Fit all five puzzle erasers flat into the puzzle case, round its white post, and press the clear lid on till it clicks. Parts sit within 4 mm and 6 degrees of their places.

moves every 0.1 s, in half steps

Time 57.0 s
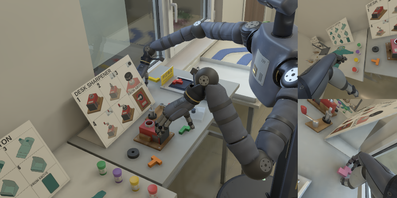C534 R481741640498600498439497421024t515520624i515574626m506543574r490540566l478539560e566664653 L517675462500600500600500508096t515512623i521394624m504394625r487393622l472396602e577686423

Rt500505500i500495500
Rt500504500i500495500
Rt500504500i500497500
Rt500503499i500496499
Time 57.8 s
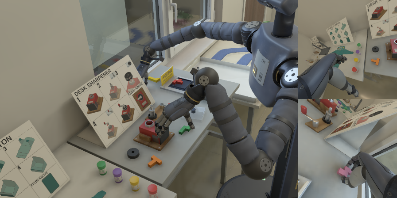C534 R481741640498600498439497421017t515524624i515569625m506543571r490540563l479540557e566664653 L517675462500600500600500507096t515512623i521394624m504394625r487393622l472396602e577686423

R500482500m500500497r500500497l501500498
R502462500m500500497r500500497l500500498
R508432499
R516406499i502487497m500500497r500501497l500500498
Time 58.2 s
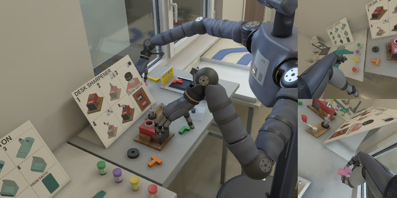C534 R481729640498600498439497421017t515524624i515569625m506543568r490540560l479540554e568659656 L517675462500600500600500507096t515512623i521394624m504394625r487393622l472396602e577686423

R536398499500498500500
R556404500m500500497r500501498l500501498e564452543 Le500502500
R576424502500498498500
R594446502498496498500m500501498r500501498l500501498
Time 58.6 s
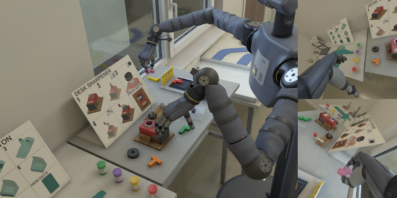C534 R495710640498600498440497420017t515524624i515570625m506543564r490541557l478541552e583650666 L517675462500600500600500508096t515512623i521394624m504394625r487393622l472396602e577686423

R607474504498496498500
R611498503500496498500
R609520503500496498500m500501499r500502499
R603538504498496498500
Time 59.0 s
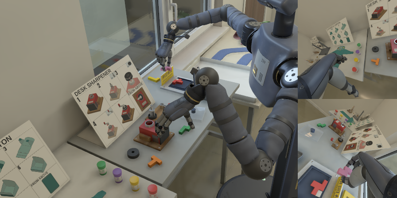C534 R519711640498600498443497418018t515524624i515569625m506545563r490543556l478541551e606651673 L517675462500600500600500507096t515512623i521394624m504394625r487393622l472396602e577686423

R579562504498496498500
R552578502
R526572502
R510558503
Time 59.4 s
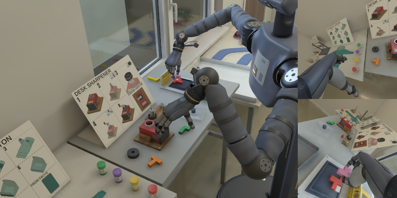C534 R529726641499600497444497417018t515524624i515570625m506545563r490543556l478541551e614652674 L517675462500600500600500508096t515512623i521394624m504394625r487393622l472396602e577686423

R504540502
R502524498
R500512498
hold
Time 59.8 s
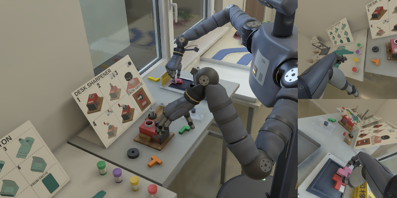C534 R530731641499600497444497417018t515524624i515570625m506545563r490543556l478541551e612652673 L517675462500600500600500508096t515512623i521394624m504394625r487393622l472396602e577686423

hold
hold
hold
R502500498502500502500
R504504496
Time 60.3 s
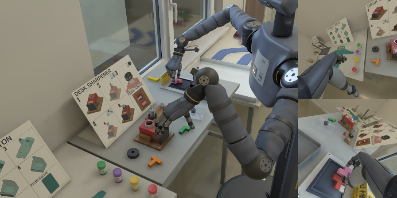C534 R530732640498600498444498417018t515524624i515569625m506545563r490543556l478541551e613652673 L517675462500600500600500508096t515512623i521394624m504394625r487393622l472396602e577686423

R504508496502500500500
R502510498
R500508500
hold
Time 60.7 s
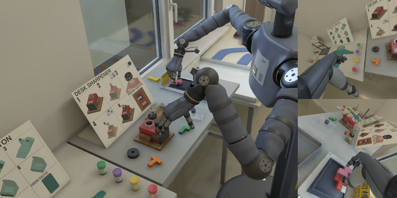C534 R530734640499600499444498417018t515524624i515569625m506545563r490543556l478541551e612652673 L517675462500600500600500508096t515512623i521394624m504394625r487393622l472396602e577686423

R500500502
hold
R500502500
R500504500
R500504500
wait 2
R500500500
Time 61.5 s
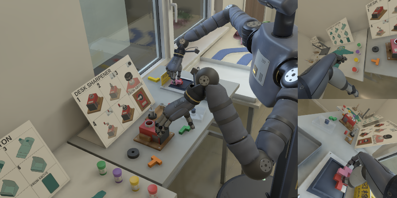C534 R530734640498600499444498417018t515525624i515570625m506545563r490543556l478541551e612652673 L517675462500600500600500507096t515512623i521394624m504394625r487393622l472396602e577686423

hold
hold
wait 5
Rt501509498i501491498
R500502498t500503500i500497500
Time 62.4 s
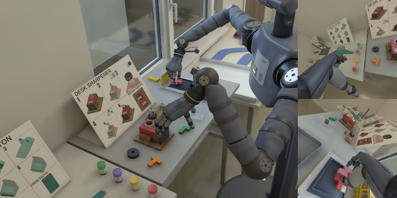C534 R530734640498600499444498417018t515524624i515570626m506545563r490543556l478541551e612652673 L517675462500600500600500508096t515512623i521394624m504394625r487393622l472396602e577686423

Rt500499500i500501500
R502502498t500498500i500502500
Rt500497500i500503500
Rt500496500i500503500
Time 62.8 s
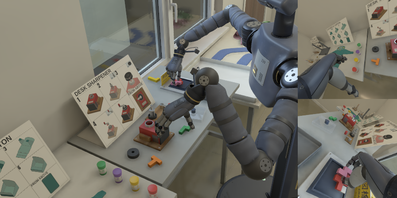C534 R530734640498600499444498417021t514523624i515573626m506545563r490543556l478541551e612652673 L517675462500600500600500508096t515512623i521394624m504394625r487393622l472396602e577686423

Rt501496500
Rt501496500
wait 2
R500500502t501497501
R500492502
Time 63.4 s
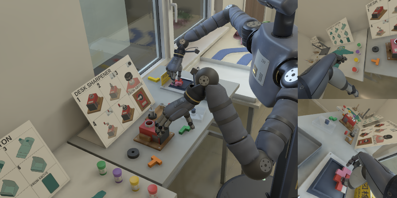C534 R530734640499600499444498417025t515520624i515575626m506545563r490543556l478541551e612652673 L517675462500600500600500508096t515512623i521394624m504394625r487393622l472396602e577686423

R500482500
R500472498t500501500m500499504r500499502l500499502
R500468500502500498500m500498507r500498506l501498505
R500474500m500498508r500498504l500499504
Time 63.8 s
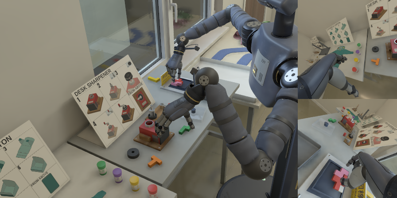C534 R530728640499600500444499417026t516518625i515575626m506544567r490542558l478540553e614652674 L517675462500600500600500507096t515512623i521394624m504394625r487393622l472396602e577686423

R498484500t499501500m500500506r500497504
Rm500501504r500498504l500500502
R500498500
Rm500500502
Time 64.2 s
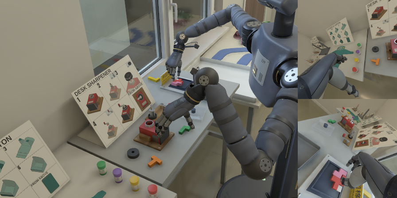C534 R530726640500600500444500417025t515519625i515575626m506544573r490539564l478540557e614651674 L517675462500600500600500507096t515512623i521394624m504394625r487393622l472396602e577686423

Rr500500502l500500502
hold
Rr500501501
R498500500t500506500i500493500r500501501l501499501
R488498503
R478500504t500506500i500493500
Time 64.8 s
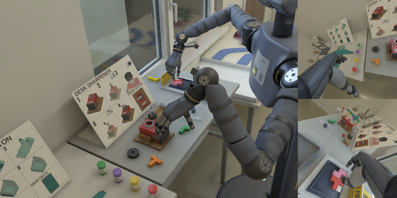C534 R529726640499600500444500417018t515524625i515570626m507543574r490540566l479539559e613652674 L517675462500600500600500508096t515512623i521394624m504394625r487393622l472396602e577686423

R476512502t500505500i500493500
R482522501t500505500i500493500
R490522503t500505500i501493500
R498518500t500505500i501493500
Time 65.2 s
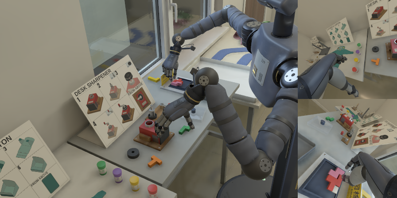C534 R525730641500600500444500417008t515530625i515562626m507543574r490540566l479539559e608652673 L517675462500600500600500508096t515512623i521394624m504394625r487393622l472396602e577686423

Rt500505500i501493500
Rt500506500i501493500
R500500500t500506500i501493499
Rt500506500
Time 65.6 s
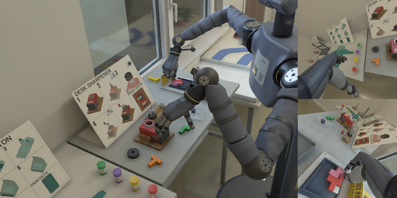C534 R525731641499600500444500417000t515536625i517553626m506544574r490540566l479539559e608652673 L517675462500600500600500508096t515512623i521394624m504394625r487393622l472396602e577686423

R500502500t500506499
R500506500t500503499i500497499
R500510500t500507497i501492497m500500499r500500499l500501499
R500512500t501513495i502486495m500500497r500500497l500501498
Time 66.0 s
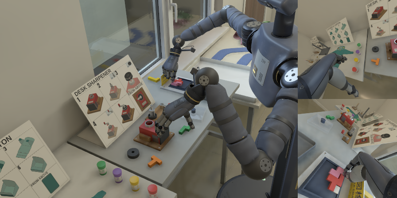C534 R525732641499600500444500417000t515539624i517551625m506544574r490540566l479539559e607652673 L517675462500600500600500508096t515512623i521394624m504394625r487393622l472396602e577686423

R500512500t502519493i504481492l501500497
R502512500t502517493i503482492m500500497r500500497l501500497
R502508500t502519493i503482492m500500497r500500497
R502508500t503519493m500500497r500500497l500500498
